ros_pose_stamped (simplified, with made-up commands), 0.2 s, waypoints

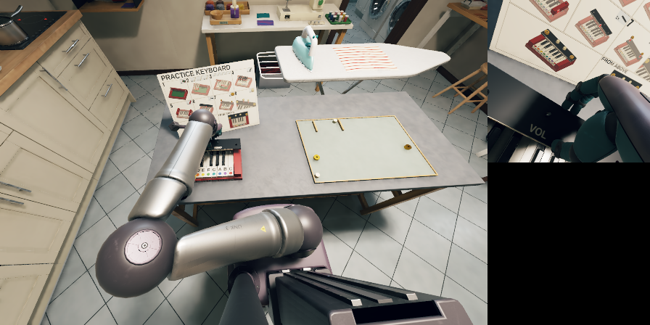R 449 261 91, -10 3 -99, 99 -4 -10, 42, tips 15 18 124, 23 75 125, 6 76 125, -10 43 56, -22 42 51. Base. Head -4 60. Camera 7 151 665, 50 -4 -87, -8 -100 0
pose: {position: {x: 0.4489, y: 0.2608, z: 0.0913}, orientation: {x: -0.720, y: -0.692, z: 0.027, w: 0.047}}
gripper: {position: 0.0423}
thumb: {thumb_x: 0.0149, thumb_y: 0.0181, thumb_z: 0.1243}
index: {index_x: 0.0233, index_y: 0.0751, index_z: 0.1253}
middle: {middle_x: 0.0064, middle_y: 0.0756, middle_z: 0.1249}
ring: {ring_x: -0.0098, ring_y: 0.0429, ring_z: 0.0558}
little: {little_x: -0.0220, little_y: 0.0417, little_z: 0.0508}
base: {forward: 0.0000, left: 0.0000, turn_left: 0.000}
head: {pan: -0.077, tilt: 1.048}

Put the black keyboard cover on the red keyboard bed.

pose: {position: {x: 0.4484, y: 0.2608, z: 0.0877}, orientation: {x: -0.720, y: -0.692, z: 0.027, w: 0.047}}
gripper: {position: 0.0273}
thumb: {thumb_x: 0.0178, thumb_y: 0.0471, thumb_z: 0.1157}
index: {index_x: 0.0226, index_y: 0.0621, index_z: 0.1232}
middle: {middle_x: 0.0062, middle_y: 0.0635, middle_z: 0.1217}
ring: {ring_x: -0.0099, ring_y: 0.0431, ring_z: 0.0556}
little: {little_x: -0.0217, little_y: 0.0417, little_z: 0.0507}
